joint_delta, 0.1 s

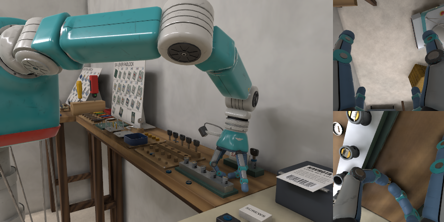R joints 61 88 -86 86 105 -71 42, 371 -550 -3, -20 6 -98, 79 -58 -19, 5, tips 0 -9 111, 94 0 110, 0 9 111, -89 0 114. L joints 70 126 -63 123 -65 86 -49, 269 503 236, 0 0 -100, 42 -91 0, 126, tips 0 73 123, 73 0 123, 0 -73 123, -73 0 123. Torso joints 406. Base. Camera -240 -864 294, 75 64 -18, 65 -76 0

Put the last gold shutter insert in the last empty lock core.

R502499500499498494502495t500502499i496500503m500497499r502500502 L500500501500500501501500t500500500i500500499 B500500500
